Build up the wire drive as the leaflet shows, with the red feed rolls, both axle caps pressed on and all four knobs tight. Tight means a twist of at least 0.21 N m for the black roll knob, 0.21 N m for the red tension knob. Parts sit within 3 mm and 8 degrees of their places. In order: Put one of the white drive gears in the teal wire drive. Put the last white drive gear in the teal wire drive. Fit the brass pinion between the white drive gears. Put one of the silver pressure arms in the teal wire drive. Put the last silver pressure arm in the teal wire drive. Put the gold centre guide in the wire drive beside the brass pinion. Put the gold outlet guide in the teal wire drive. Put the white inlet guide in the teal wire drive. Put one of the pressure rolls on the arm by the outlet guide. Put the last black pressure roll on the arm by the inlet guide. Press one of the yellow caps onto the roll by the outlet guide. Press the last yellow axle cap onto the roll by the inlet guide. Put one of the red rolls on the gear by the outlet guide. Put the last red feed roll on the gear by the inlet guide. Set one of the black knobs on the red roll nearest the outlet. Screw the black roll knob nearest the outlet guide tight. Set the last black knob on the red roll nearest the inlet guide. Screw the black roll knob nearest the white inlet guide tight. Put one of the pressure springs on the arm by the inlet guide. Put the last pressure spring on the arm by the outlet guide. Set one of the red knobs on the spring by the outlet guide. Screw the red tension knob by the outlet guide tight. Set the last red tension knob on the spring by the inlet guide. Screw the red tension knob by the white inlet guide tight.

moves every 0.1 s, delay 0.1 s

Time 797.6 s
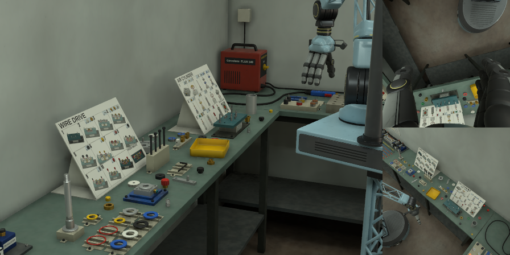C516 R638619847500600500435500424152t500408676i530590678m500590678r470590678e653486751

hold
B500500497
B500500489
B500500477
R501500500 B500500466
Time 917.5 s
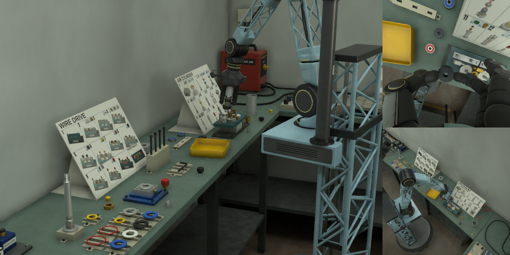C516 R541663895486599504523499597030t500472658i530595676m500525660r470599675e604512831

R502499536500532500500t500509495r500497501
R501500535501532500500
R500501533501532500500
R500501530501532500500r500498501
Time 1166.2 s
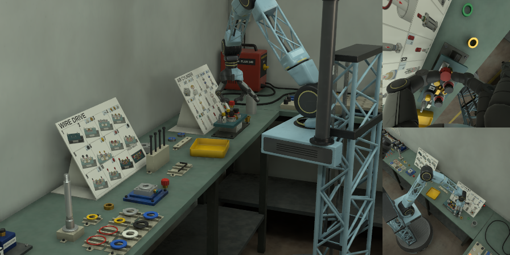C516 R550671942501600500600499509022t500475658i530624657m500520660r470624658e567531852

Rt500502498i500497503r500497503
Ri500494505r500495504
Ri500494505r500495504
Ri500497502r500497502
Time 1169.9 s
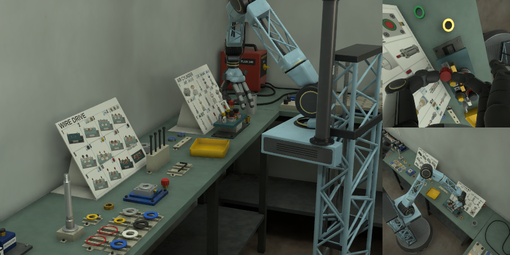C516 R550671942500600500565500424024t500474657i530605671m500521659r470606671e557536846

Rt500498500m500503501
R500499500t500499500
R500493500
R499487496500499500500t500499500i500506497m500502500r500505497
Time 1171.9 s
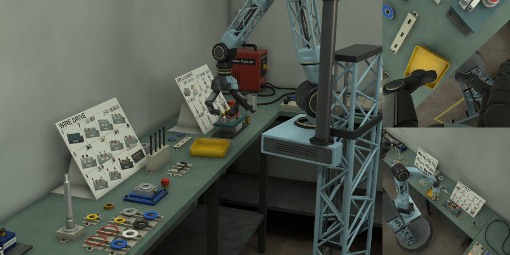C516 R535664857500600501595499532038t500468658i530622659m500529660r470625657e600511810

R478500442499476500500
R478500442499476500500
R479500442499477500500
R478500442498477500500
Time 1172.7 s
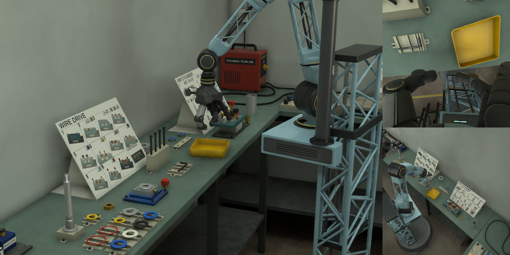C516 R516663805501600502548498588038t500468658i530622659m500529660r470625657e597511800

R476500443498477500500
R473500444499477500500
R470500445499476500500e477510478
R467500447499476500500e475512477
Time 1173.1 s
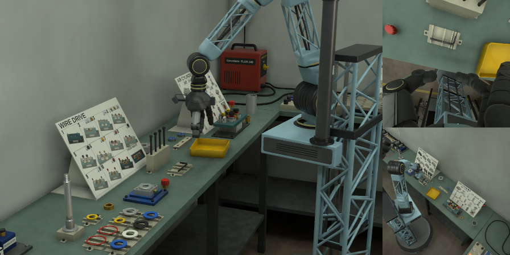C516 R506663780501600501513499599038t500468658i530622659m500529660r470625657e588514792

R464500449499476501500
R462500451499476501500
R460500452498476500500
R461504455499478500500
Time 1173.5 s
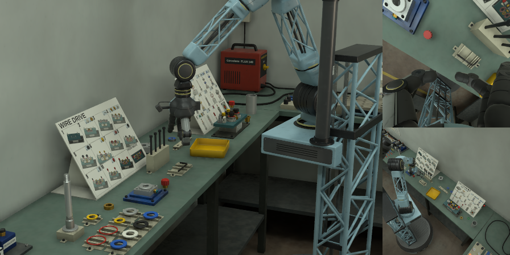C516 R491663757500600502476499597038t500468658i530622659m500529660r470625657e576520782

R468519464499482501500
R477533473499487501500
R487540487499493501500
R496538497
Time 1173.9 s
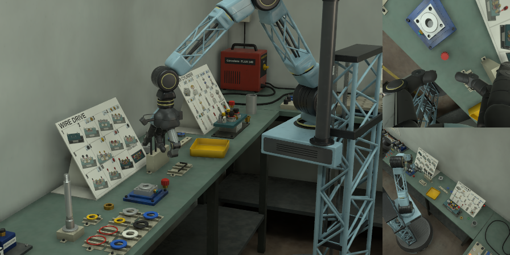C516 R476673740501600501449499586038t500468658i530622659m500529660r470625657e558532773

R500527502
R500517503
R500508502
hold
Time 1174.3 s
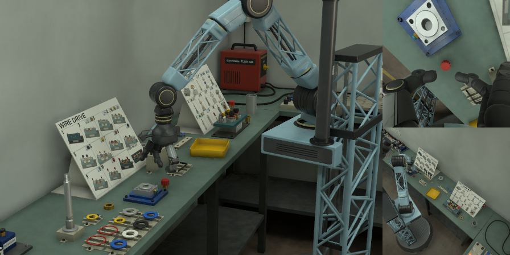C516 R476684740500600501448500585038t500468658i530622659m500529660r470625657e554536771

R501500501
hold
hold
hold
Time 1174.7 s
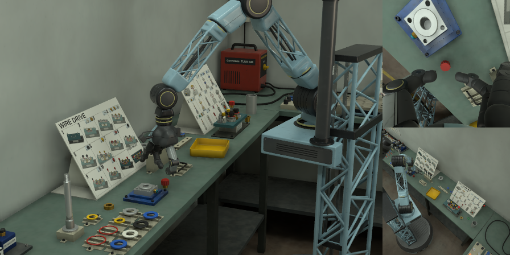C516 R476684740500600500448500586038t500468658i530622659m500529660r470625657e555535771

R500504500
R501508500
R501513500
R501516500
R501516501
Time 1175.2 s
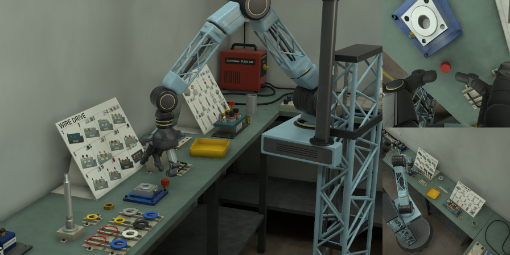C516 R476689740500600500448500586038t500468658i530622659m500529660r470625657e552538770

R501514501
R500511500
R500509500
hold
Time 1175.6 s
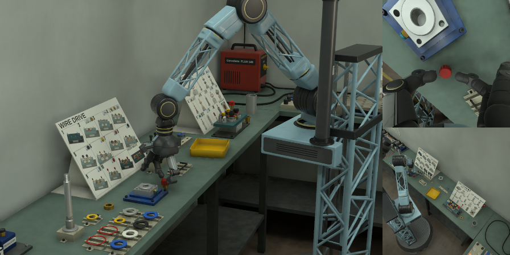C516 R477694740500600500448500586038t500468658i530622659m500529660r470625657e550540769

hold
Rt500502500i500503497m500498500
Rt500506500m500495500
hold
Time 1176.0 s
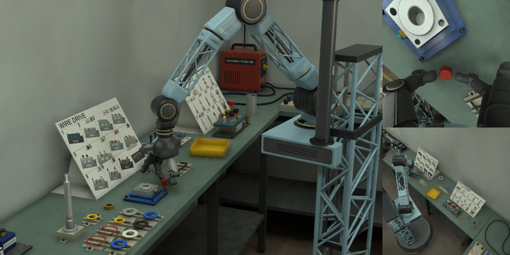C516 R477695740500600500448500586035t500470658i530622660m500528660r470625657e549540769

Ri500503497m500495500
Rt500503500m500495500
Rm500495500
Rt500503500m500495500
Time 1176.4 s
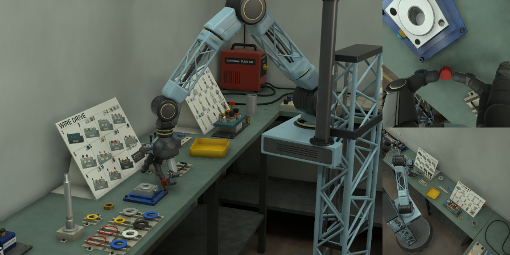C516 R477695740500600500448500586026t500474658i530621660m500522660r470625657e549540769

Rt500501499i500503497m500496498r500499501
Rt500506496i500500499m500488494r500496504
Rt500511493i500497503m500481488r500493506
Rt500513493i500494505m500480488r500493506
Rt500514494i500494505m500479489r500492506
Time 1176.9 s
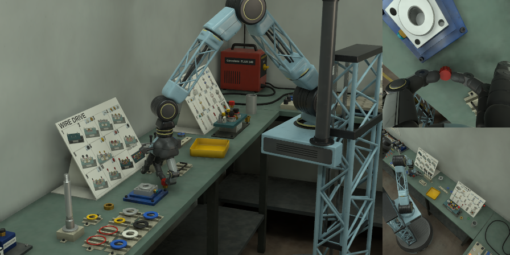C516 R477695740500600500448500586021t500475657i530618663m500519659r470622660e549540769

Ri500493505r500492506
Rt500514493i500494504r500492506
R500501500i500496503m500478488r500492505
R500500500i500495503r500492505
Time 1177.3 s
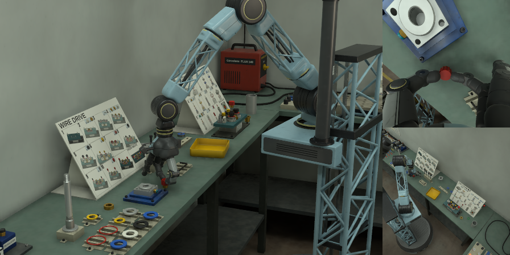C516 R477695740500600500448500586021t500475658i530610669m500520660r470612667e549540769

R500495500r500492505
R500489500i500498501r500492505
R501477500i500497501r500492504
R501466500
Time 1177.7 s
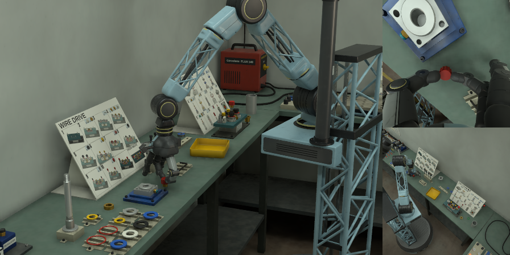C516 R477692740500600500448500586021t500475658i530606671m500519660r470602674e552538770

R500454501i500496502
R501446502i500494503r500497501
R507447508500495499500
R516456516500489499500
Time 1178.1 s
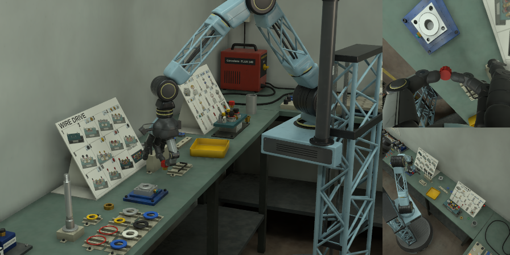C516 R477674740499600500448500586021t500475658i530601673m500519660r470597676e560531774

R528475530500481499500i500496501
R538491540500475499500
R541499547500472499500
R540500549501471499500
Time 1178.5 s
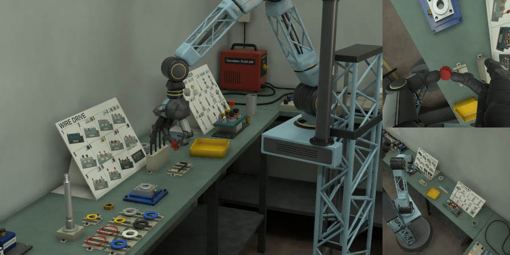C516 R488662752500600500427500569021t500475658i530595676m500519660r470595676e573521785

R536500551501471499500
R531500553500471499500
R526500556500471499500
R523500555501472499500
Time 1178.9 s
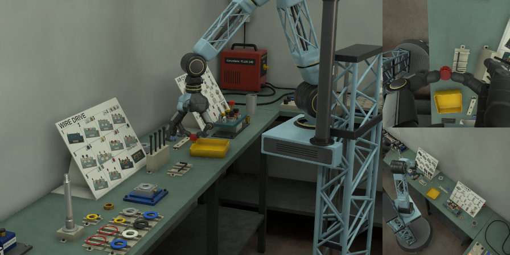C516 R505662778500600499403500525021t500475658i530595676m500519660r470595676e589514800

R521500554501473499500
R520500554501474500500
R519500554501475500500
R518499552501475499500
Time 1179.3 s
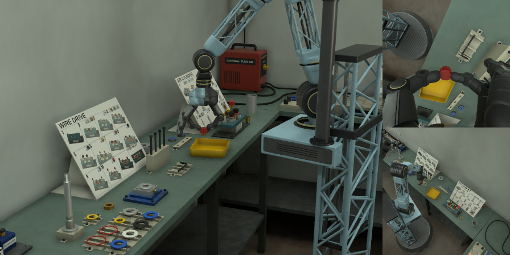C516 R514662802499600500401499484021t500475658i530595676m500519660r470595676e598511806

R518499551501475499500
R518500551501475499500
R518500550501475500500
R518500550501476500500
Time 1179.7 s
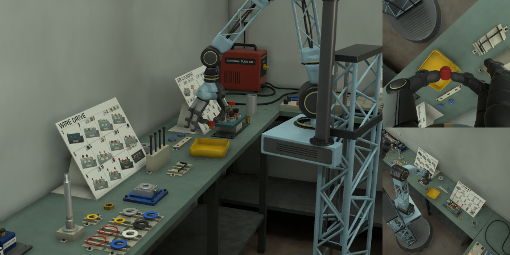C516 R522662824500600499415499448021t500475658i530595676m500519660r470595676e603510810

R518500549501476500500
R516500549501476499500
R515500550501476499500
R514500550501476500500
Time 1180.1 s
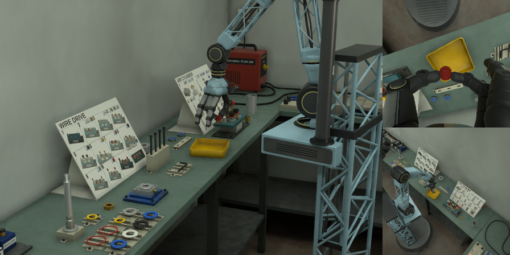C516 R530662846500600499439499421021t500475658i530595676m500519660r470595676e604510815

R512500550501475500500
R509500551502475500500
R504500554502475500500
R501500556501475499500
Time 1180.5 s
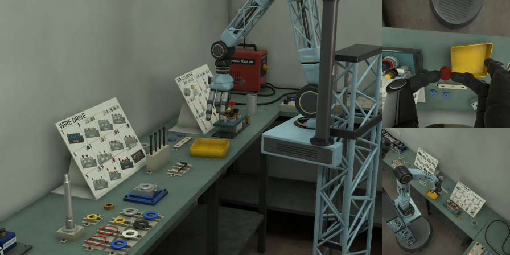C516 R535662868499600499473499404021t500475658i530595676m500519660r470595676e601512821

R499500555501473499500e480507522
R497500553501471500500e482508523
R497501547501476500500e485508523
R498504540501484500500e487508521
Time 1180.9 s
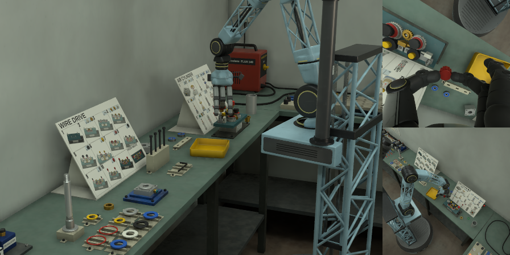C516 R534662889500600499510499401021t500475658i530595676m500519660r470595676e594514830

R499508526501491500500
R500511510
R500509501
hold
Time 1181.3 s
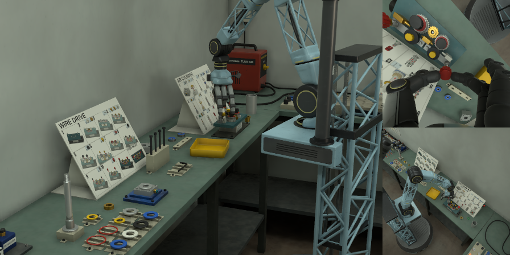C516 R534666901500600499526499403021t500475658i530595676m500519660r470595676e589518838

R499501499
R500500500
hold
hold
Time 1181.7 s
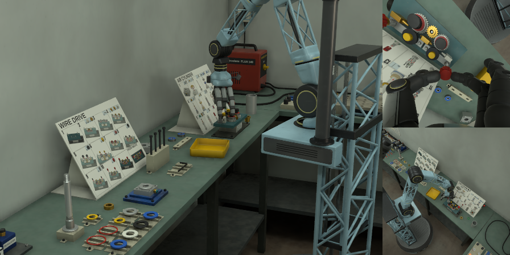C516 R534666901500600500526500403021t500475658i530595676m500519660r470595676e589518838

R500500499500500501500
R499504498501500502500
R499507498503500504500
R499508498
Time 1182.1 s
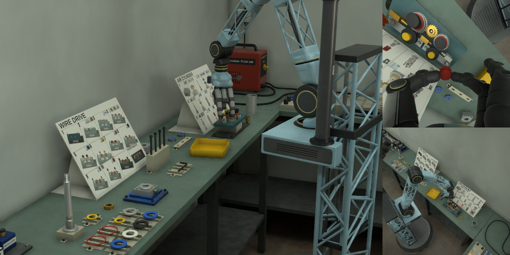C516 R533668901497600502526503403021t500475658i530595676m500519660r470595676e589517837

R500507499
hold
R500501500
hold
